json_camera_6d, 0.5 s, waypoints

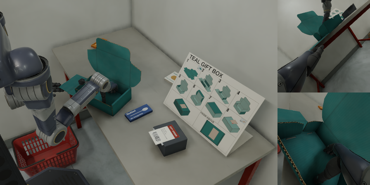R -169 27 1426, 1 74 67, 18 -66 73, 91, tips 14 -8 124, 21 98 125, 4 98 124, -13 100 122, -28 100 105. L -505 42 1556, 49 59 64, -85 48 21, 28, tips 56 -104 74, 27 -144 97, 4 -150 106, -17 -145 97, -39 -123 86. Base. Camera 1774, 0 -75 -66
{"right": {"position": [-0.169, 0.027, 1.426], "rotation": [-0.983, -0.116, 0.143, 0.184, -0.660, 0.728], "gripper": 0.091, "thumb": [0.014, -0.008, 0.124], "index": [0.021, 0.098, 0.125], "middle": [0.004, 0.098, 0.124], "ring": [-0.013, 0.100, 0.122], "little": [-0.028, 0.100, 0.105]}, "left": {"position": [-0.505, 0.042, 1.556], "rotation": [0.189, 0.649, -0.737, -0.850, 0.484, 0.209], "gripper": 0.028, "thumb": [0.056, -0.104, 0.074], "index": [0.027, -0.144, 0.097], "middle": [0.004, -0.150, 0.106], "ring": [-0.017, -0.145, 0.097], "little": [-0.039, -0.123, 0.086]}, "base": [0.000, 0.000, 0.000]}

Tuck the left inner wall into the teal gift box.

{"right": {"position": [-0.170, 0.040, 1.432], "rotation": [-0.985, -0.112, 0.131, 0.172, -0.649, 0.741], "gripper": 0.088, "thumb": [0.015, -0.004, 0.125], "index": [0.021, 0.097, 0.126], "middle": [0.004, 0.098, 0.125], "ring": [-0.013, 0.099, 0.121], "little": [-0.028, 0.099, 0.105]}, "left": {"position": [-0.505, 0.016, 1.540], "rotation": [0.187, 0.649, -0.738, -0.850, 0.484, 0.209], "gripper": 0.028, "thumb": [0.056, -0.104, 0.075], "index": [0.027, -0.143, 0.097], "middle": [0.004, -0.154, 0.102], "ring": [-0.017, -0.145, 0.098], "little": [-0.040, -0.122, 0.085]}, "base": [0.000, 0.000, 0.000]}
